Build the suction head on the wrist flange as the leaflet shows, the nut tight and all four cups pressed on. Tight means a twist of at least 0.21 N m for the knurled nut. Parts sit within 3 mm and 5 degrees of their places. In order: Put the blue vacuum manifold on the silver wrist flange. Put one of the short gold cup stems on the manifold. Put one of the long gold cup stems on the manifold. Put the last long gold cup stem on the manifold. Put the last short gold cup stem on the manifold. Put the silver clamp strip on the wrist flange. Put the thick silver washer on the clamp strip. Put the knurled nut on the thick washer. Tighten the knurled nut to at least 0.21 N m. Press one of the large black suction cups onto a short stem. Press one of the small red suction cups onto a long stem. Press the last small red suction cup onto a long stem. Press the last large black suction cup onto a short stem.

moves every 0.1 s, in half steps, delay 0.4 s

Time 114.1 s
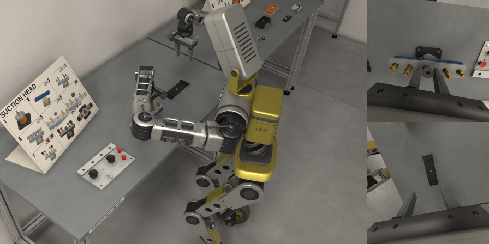C544 R513770639500600500419500558060e568744677 L475798570500600500426500433028e478745498

L502500501500608500500e500504500
L502500501500608500500e500504500
L502500501500606500500e500504500
L502498501500600500500
L502498501500564500500
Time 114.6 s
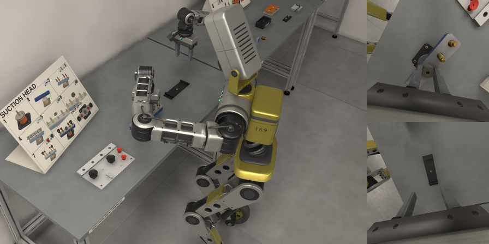C544 R513770639500600500419500558060e568744676 L474798570500600500403500524028e478747498

L503498500500524500500
hold
hold
L502498501500524500500
L502498501500546500500
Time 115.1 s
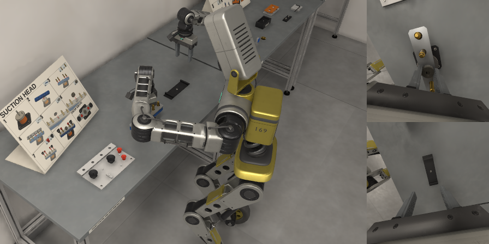C544 R513770639500600500419500558060e568744676 L474798570500600500454500589028e478748498

L502500501500554500500
L502500501500554500500
L502500501501554498500
L502500501501554498500e500498500
L502500501500554500500e500496503
